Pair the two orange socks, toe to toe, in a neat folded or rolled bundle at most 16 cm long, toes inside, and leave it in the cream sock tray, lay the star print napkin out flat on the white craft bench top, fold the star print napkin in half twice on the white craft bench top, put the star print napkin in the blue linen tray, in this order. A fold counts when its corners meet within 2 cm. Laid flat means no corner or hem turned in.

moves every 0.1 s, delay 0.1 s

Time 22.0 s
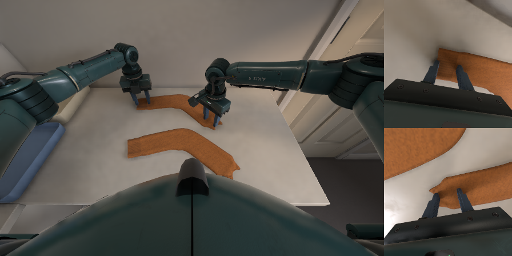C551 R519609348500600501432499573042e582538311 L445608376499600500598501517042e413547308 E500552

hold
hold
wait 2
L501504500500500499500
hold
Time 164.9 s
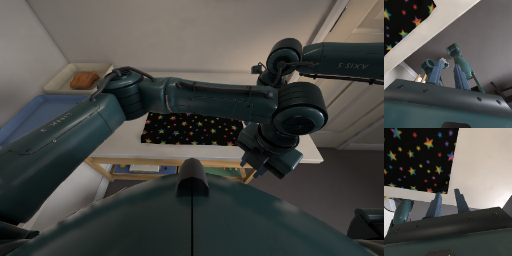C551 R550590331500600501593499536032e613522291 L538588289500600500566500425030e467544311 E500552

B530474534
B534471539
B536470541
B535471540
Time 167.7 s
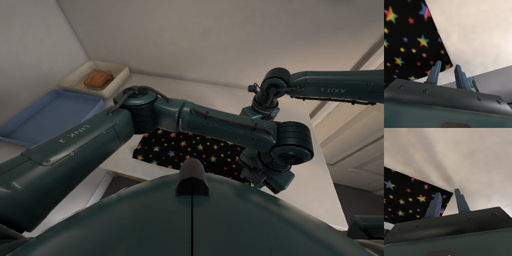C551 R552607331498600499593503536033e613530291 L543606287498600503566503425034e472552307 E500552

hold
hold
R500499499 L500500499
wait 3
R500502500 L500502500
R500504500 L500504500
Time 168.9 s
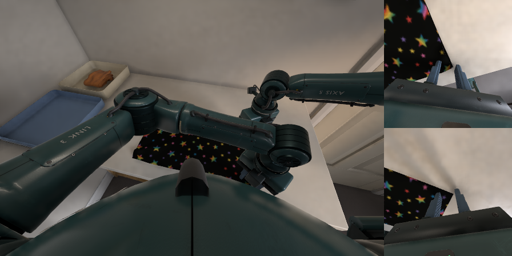C551 R552609330498600499593503536033e613530291 L543608287498600503566504425034e472553307 E500552

L499503500
hold
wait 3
R499502499500500500492 L499502501500500501491
R497503499 L498502502
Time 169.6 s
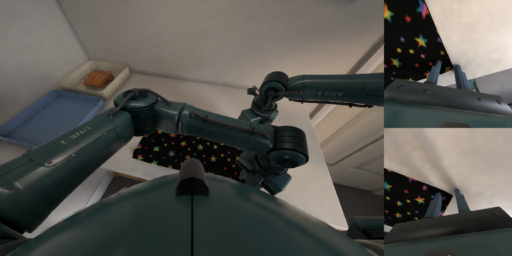C551 R552609331497600499593503536033e613531291 L542609287498600503566504425034e471553307 E500552

R497503499 L498502502
hold
hold
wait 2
R498503499500500500490 L498502502500500500490
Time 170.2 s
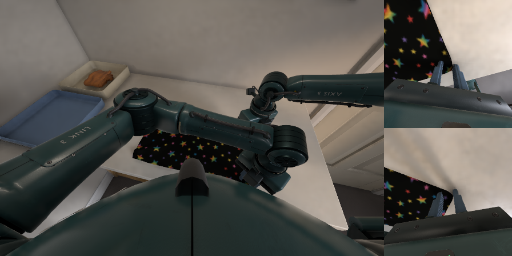C551 R551609330497600499593503536024e613531292 L542609288497600503566504425025e471553307 E500552

R496503498 L497502503
hold
L499502500499500500500
hold
hold
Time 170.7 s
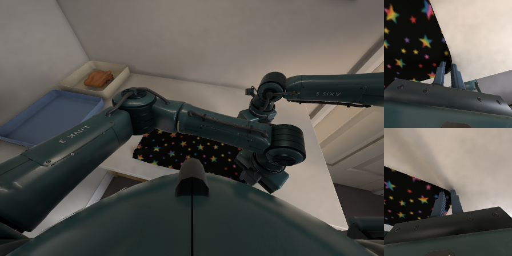C551 R550609330497600499593503536015e613531292 L541609289497600504566505425015e470553308 E500552

hold
R500503499500500500504 L500502500499500500504
hold
L500502500500500500497
R500503499500500500497
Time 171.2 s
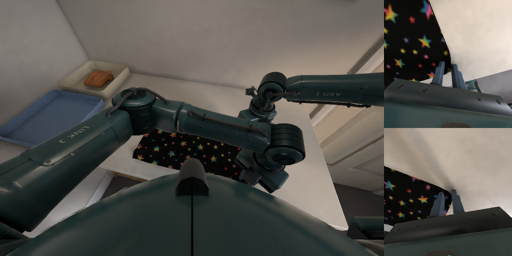C551 R550609330497600500593503536018e613531292 L541609289497600503566504425019e470553307 E500552

hold
R500503500499500500492 L500502500500500500492
R499503499 L499502501
R498503499 L498502501
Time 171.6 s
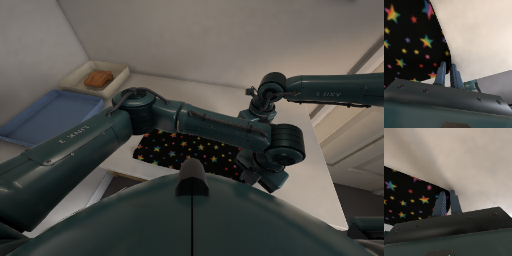C551 R550609330497600499593503536008e613531292 L541609289497600504566504425008e470553308 E500552

hold
hold
L500502500499500500503
R500503500500500500505
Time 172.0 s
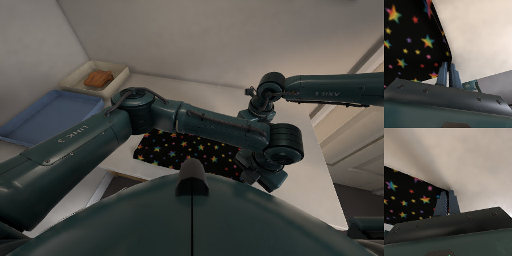C551 R550609330497600499593503536007e612531293 L541609289498600504566504425007e470553308 E500552

hold
L499502501500500500497
R499503499500500500497
hold
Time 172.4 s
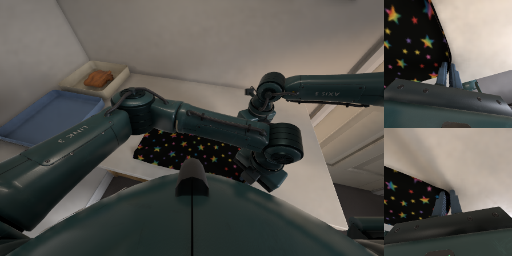C551 R550609330497600499593503536012e612531293 L541609289498600503566504425008e470553308 E500552

L500502500500500500505
hold
hold
hold
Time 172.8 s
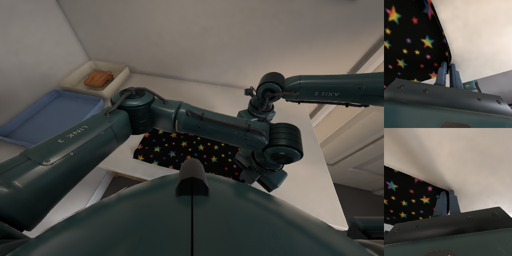C551 R549609330497600499593503536008e612531293 L541609289498600503566504425009e469553308 E500552

R499502499500500500495 L499502501500500500495
R498502499 L498502502500500500495
hold
hold
hold
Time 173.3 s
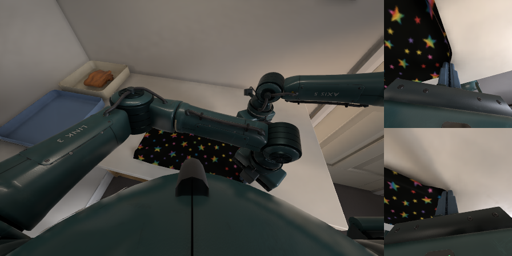C551 R549609329497600499593503536002e612531293 L540609290498600504566504425002e469553308 E500552

hold
R500502500500500500490
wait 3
R500495500500501499500e499493501 L499494500499499500500
R499488500501502499500 L499486501498498500500
R498483500501502498500 L499482501498497499500
R498483500501503498500 L498483500499497499500
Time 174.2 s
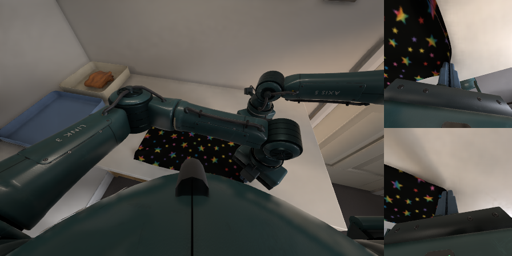C551 R549607329498600500594502534002e612530293 L540606290498600502567502426002e469552308 E500552

R497482501500503498500 L497482501499496498500
R496482501500504498500 L496482501498496498500
R494482502500505498500 L494481502498495498500
R492482503501505498500 L491481502498495498500
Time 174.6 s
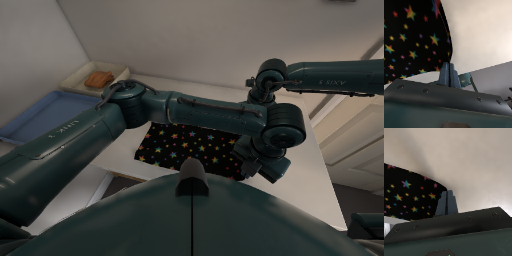C551 R547599329501600500596498529002e611526293 L539598290501600500572499430002e466550310 E500552

R490481504501506498500 L489482503498495498500
R488482503500506498500 L488483503498495498500
R488483503500506498500 L487484503498494498500
R488485503500506498500 L486485504498494498500
